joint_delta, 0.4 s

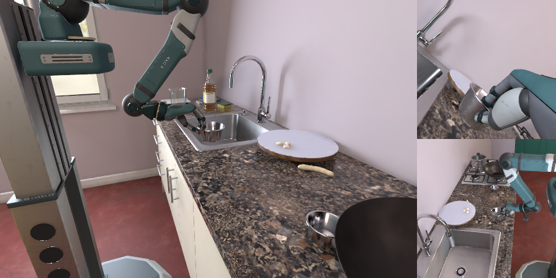R joints 10 83 137 -112 0, 413 -44 116, 57 -10 -81, 80 -13 58, 0, tips 16 38 125, 21 53 126, 4 53 126. Torso joints 936. Camera 194 -773 371, 31 88 -36, 94 -33 -1

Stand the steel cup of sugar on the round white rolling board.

R489457460583500500t501512496i500492497m500495497
